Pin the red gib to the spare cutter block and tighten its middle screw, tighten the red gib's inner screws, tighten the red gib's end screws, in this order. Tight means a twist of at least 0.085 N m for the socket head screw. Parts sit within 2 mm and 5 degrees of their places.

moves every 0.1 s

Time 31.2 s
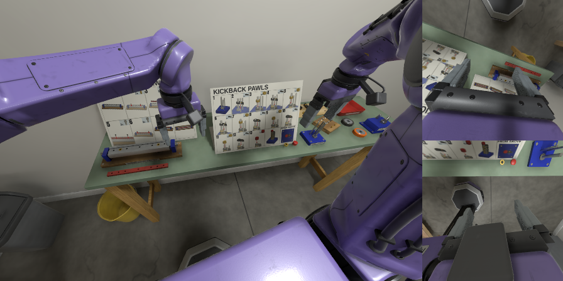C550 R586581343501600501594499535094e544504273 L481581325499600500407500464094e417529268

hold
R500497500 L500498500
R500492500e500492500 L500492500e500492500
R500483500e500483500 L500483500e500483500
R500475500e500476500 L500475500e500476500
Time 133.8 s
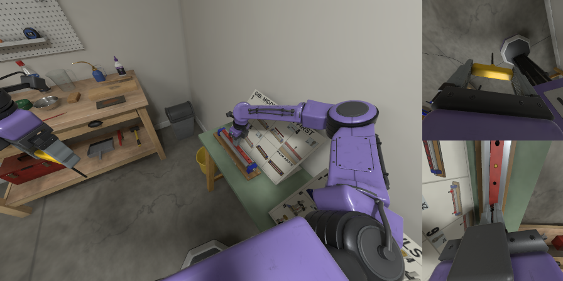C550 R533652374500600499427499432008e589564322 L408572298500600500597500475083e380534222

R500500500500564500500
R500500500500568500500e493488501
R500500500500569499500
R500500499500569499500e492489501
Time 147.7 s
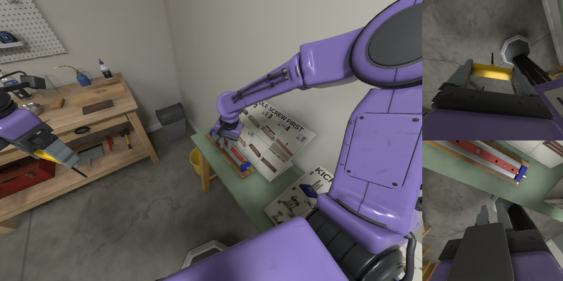C550 R516623348501600500592499460023e560515300 L408571298500600500597500475083e380534225

L502499502 B509499434
R502500500 B510499428
B510499425
R501500500 L501500500 B510499424
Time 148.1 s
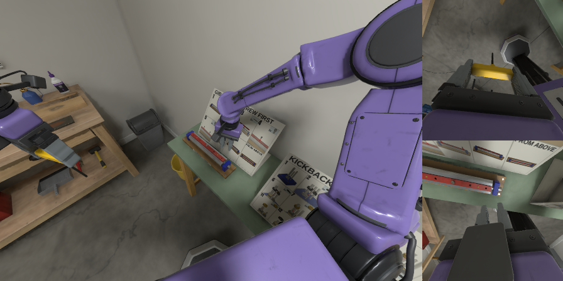C550 R516623348501600499592499460023e559515300 L408571299500600499597500475083e380533222

B510499426
B509499432
B508499440
B507499450
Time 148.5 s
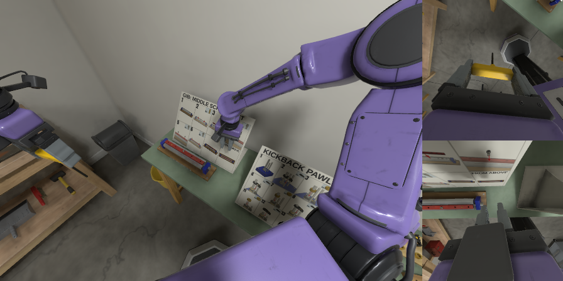C550 R516623348501600499592499460023e558514300 L408571299500600499597500475083e380533222

R499499499 B505500462
R498499499 L498500498 B503500475
B501500488
R498499499
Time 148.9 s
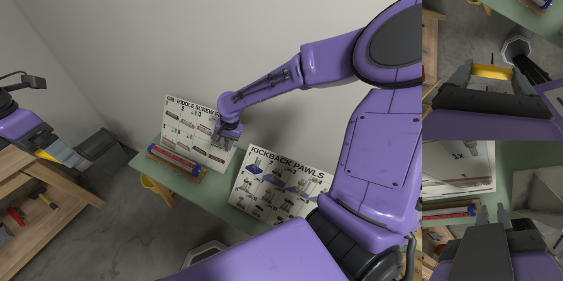C550 R516623348501600499592499460023e558514300 L408571298500600499597500475083e380533222

L499499498
hold
hold
hold
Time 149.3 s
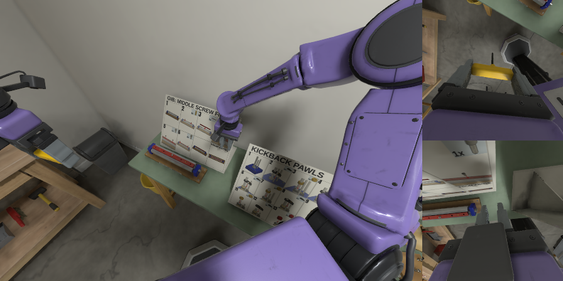C550 R516623348501600500592499460023e558515301 L408571298500600500597500475083e380533222

hold
R500500499
R500500499
hold
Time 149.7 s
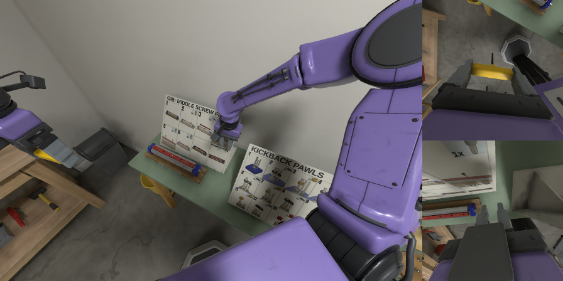C550 R516623348501600500592499460023e558515301 L408571298500600500597500475083e380533222

hold
L504504506500495500500
L509508512500489500500
L515516521500480500500
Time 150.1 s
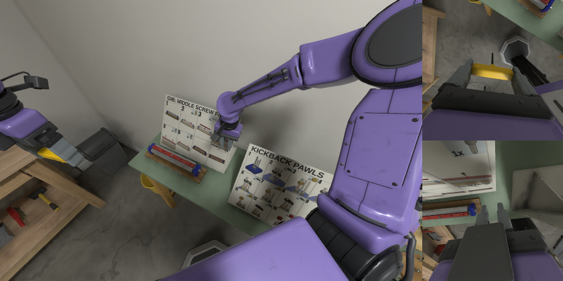C550 R516623348501600500592499460023e558515301 L409572299500600499598500479083e380533224

L520522529500473500500
L524526535501467500500
L527527538501464500500
L527528539501463500500
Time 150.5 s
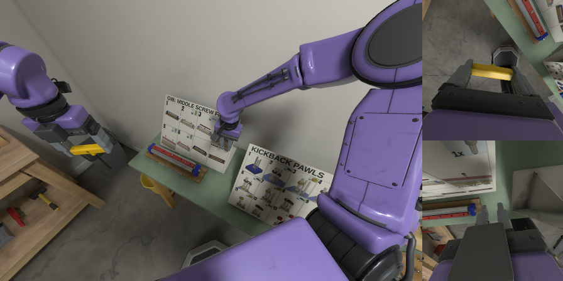C550 R516623348501600500592499460023e558514300 L418581311500600499598500520083e384533237

L527528538501463500500
L527529538501463500500
L527529539502463500500
L527529540502463500500
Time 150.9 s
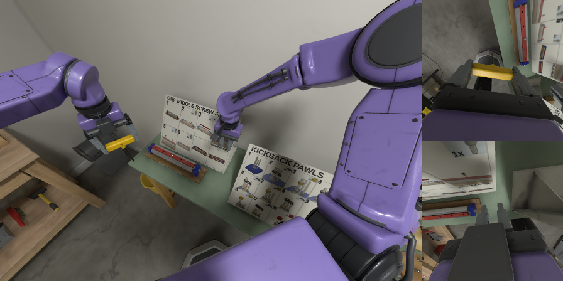C550 R516623348501600500592499460023e558514301 L428592325500600499578501563083e391535253

L527528540502464500500
L527527540501464499500
L526528540501463499500
L526528539501463500500
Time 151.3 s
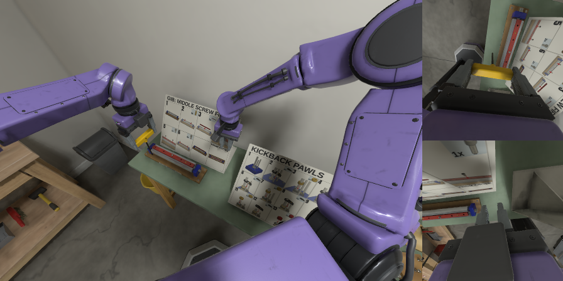C550 R516623348501600500592499460023e558514300 L437601338500600499546500589083e401541267

L525528538501463500500
L524526535501466500500
L522525531501470500500
L515522521501479500500
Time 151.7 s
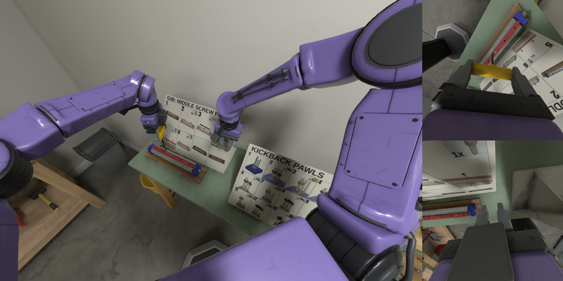C550 R516623348501600500592499460023e558514300 L448613353501600499497501600083e413549279

L508519511501488500500
L502512504
hold
hold
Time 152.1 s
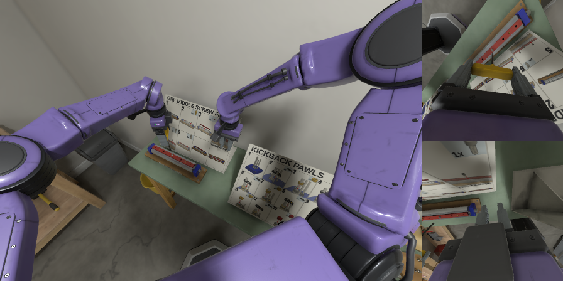C550 R516623348501600500592499460023e558514300 L451618357501600500487500599083e417553281

hold
hold
hold
hold
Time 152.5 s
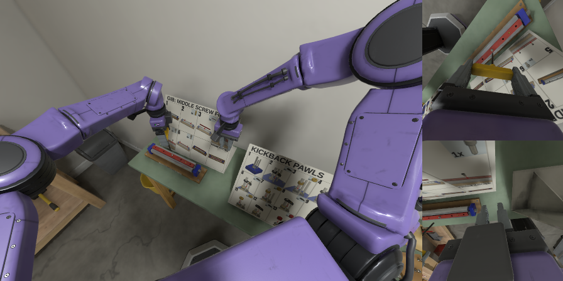C550 R516623348501600499592499460023e558515300 L450618357501600500487500599083e416553281

hold
L500505499500488500500
L500510498500478500500
L500514498500477500500
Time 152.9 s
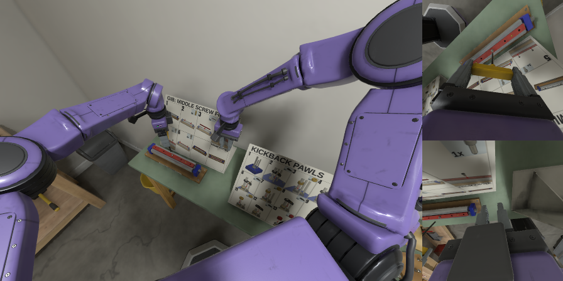C550 R516623348501600500592499460023e558515301 L451620356501600501470500595083e416554281

L500514499500484500500
L500511499500492500500
L500508499
L500506499
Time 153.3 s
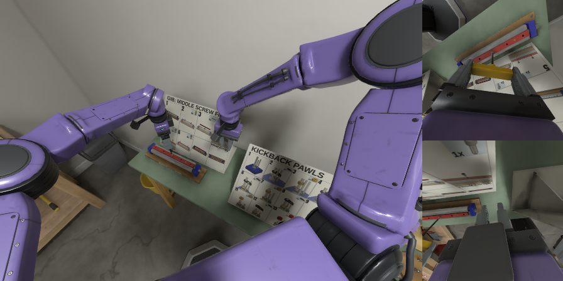C550 R516623348501600500592499460023e558515300 L451625356500600501460500592083e415556282

L500506499
L500505500
L500504501
L500503501
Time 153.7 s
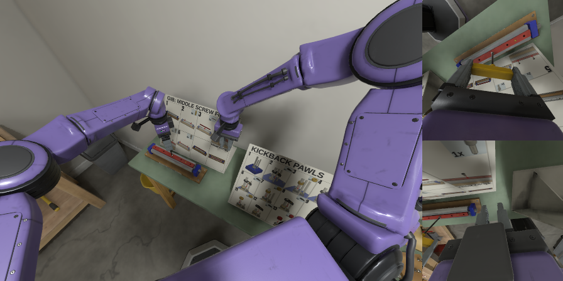C550 R516623348501600500592499460023e558515301 L451626356500600500460500592083e415557282

L500502500
L500502500
hold
L500502500500500500500
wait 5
L500493501
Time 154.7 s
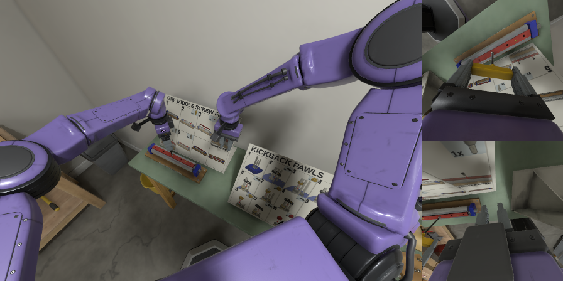C550 R516623348501600500592499460023e558515301 L451626357500600501460499592083e415557282

L501483501
L500475501
L500476499
L500483499
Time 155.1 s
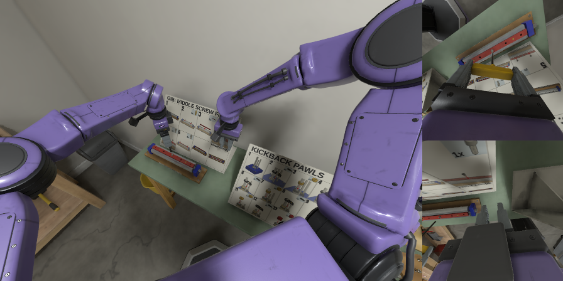C550 R516623348501600499592499460023e558514300 L451619357500600501460499592083e416554281

hold
hold
hold
hold
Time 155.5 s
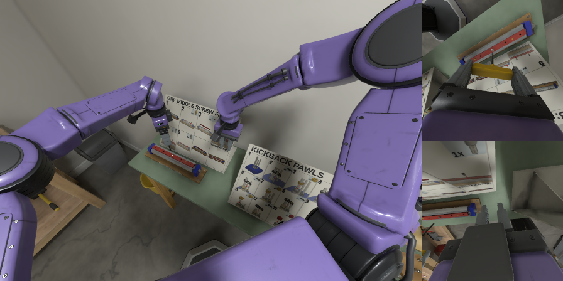C550 R516623348501600499592499460023e558515300 L451618356500600501460500592083e416553281

hold
hold
L500505500
L499512500500501500500
L499516500
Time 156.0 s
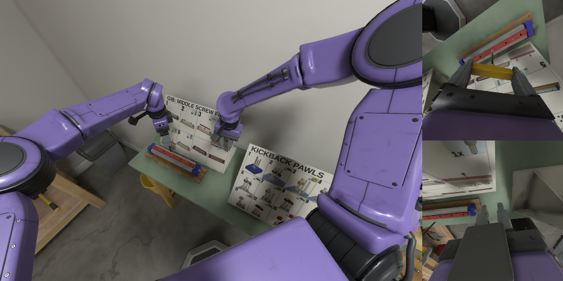C550 R516623348501600500592499460023e558515301 L451620357500600501461499592083e416554281

L499516500500501500500
L500513499
L500509500
L500506499
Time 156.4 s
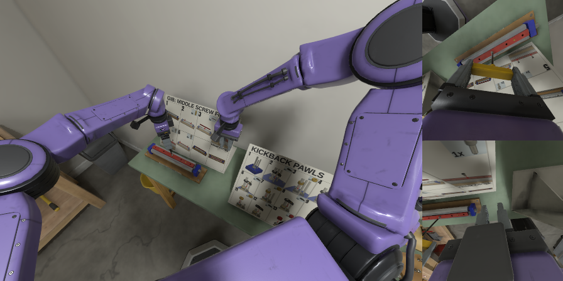C550 R516623348501600500592499460023e558515301 L451625357500600501462499592083e415556282

L500505499
L500505499
L500504500
L500503500
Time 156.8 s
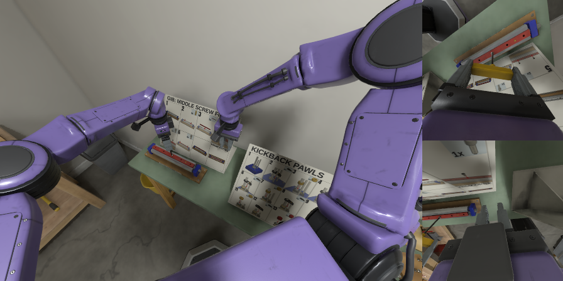C550 R516623348501600500592499460023e558515301 L451626356500600500461500592083e415557282

L501503500
hold
hold
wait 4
L500495500
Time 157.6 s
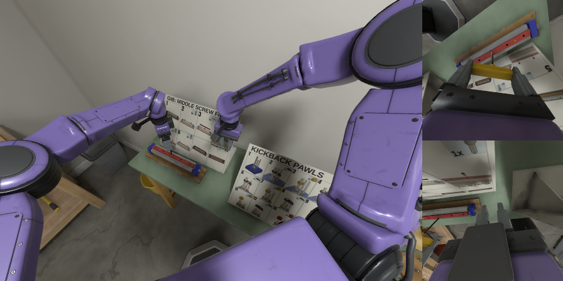C550 R516623348501600500592499460023e558515301 L451626357500600501461499592083e415557282

L500486500
L500477500
L500476499
L500483499
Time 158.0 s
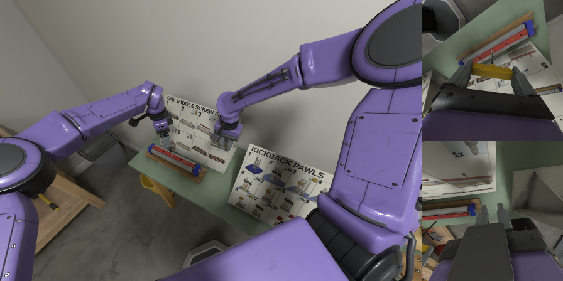C550 R516623348501600499592499460023e558515300 L451620356500600501461499592083e415554281

L500492499
hold
hold
hold
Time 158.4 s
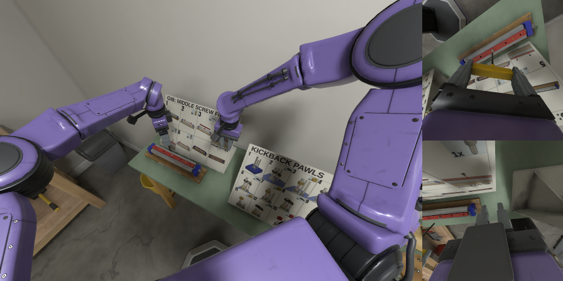C550 R516623348501600499592499460023e558515300 L451618356500600501461500592083e416553281

hold
hold
hold
L500505500
L500511501
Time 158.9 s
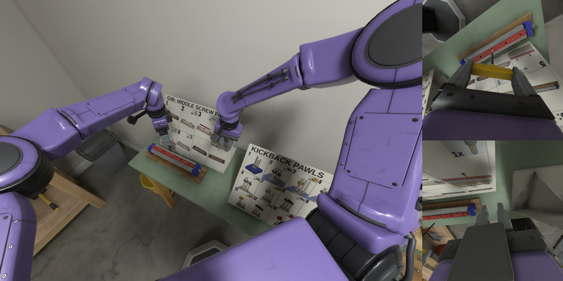C550 R516623348501600500592499460023e558515301 L451618356500600501461499592083e415553281

L500514501
L500514501
L500512500
L501509500
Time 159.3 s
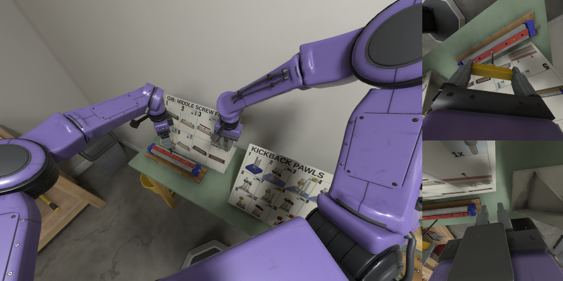C550 R516623348501600500592499460023e558515300 L451624357500600501462500592083e416556282

L501507500
L501505500
L500505500
L500504500
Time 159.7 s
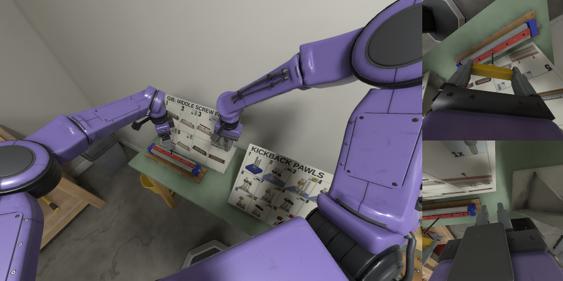C550 R516623348501600500592499460023e558515300 L451626357500600501461500592083e416557282

L500504500
L500503500
hold
hold
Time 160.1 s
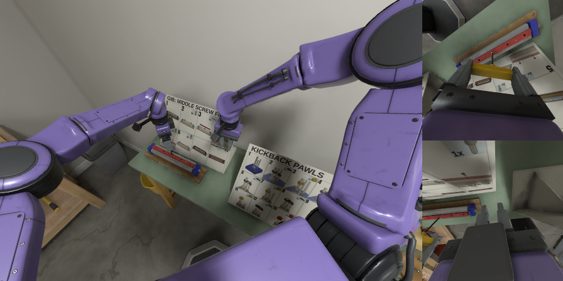C550 R516623348501600500592499460023e558515301 L451627357500600500461500592083e416558282

hold
L500500500501519500500
L500500500501538500500
L500500499501551500500
